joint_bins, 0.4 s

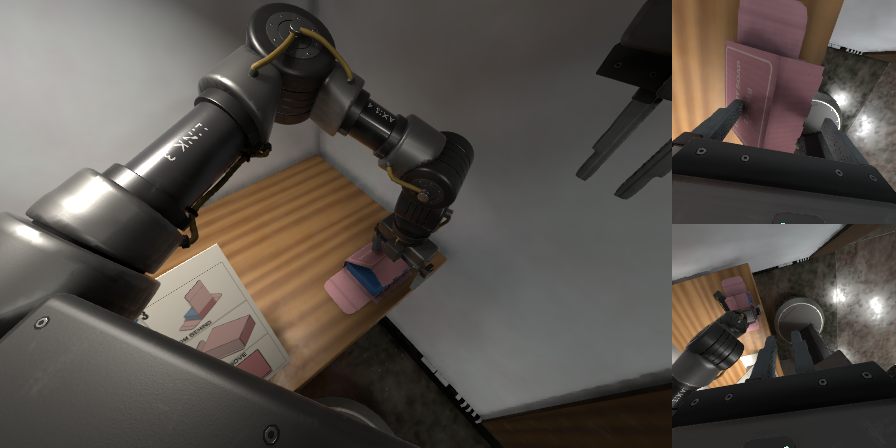R joints 151 21 -108 113 -72 54 -147, 387 -142 465, 0 0 -100, -52 -85 0, 22. L joints 103 -4 -116 98 -65 8 -20, 466 12 100, 3 6 -100, -52 -85 -7, 110. Torso joints 715. Base. Head 20 50. Camera 122 27 626, 60 22 -77, 34 -94 0

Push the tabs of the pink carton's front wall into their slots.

128 127 128 127 128 128 128 51 117 95 105 106 110 115 137 213 128 128 128 128 128 128
